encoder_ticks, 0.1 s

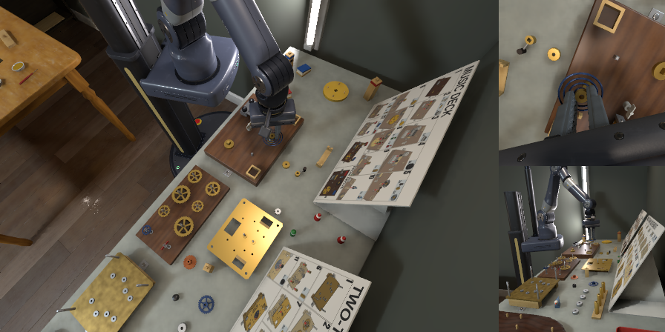R joints 35 32 101 -1 46 37, 384 -225 110, 1 -2 -100, -94 -33 0, 16. Torso joints 505. Base. Camera 470 -598 720, -18 39 -90, 96 27 -8
2441,2411,3201,2040,2570,2464,16,505,0,0,2048

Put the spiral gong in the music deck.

2433,2412,3238,2049,2535,2465,9,505,0,0,2048
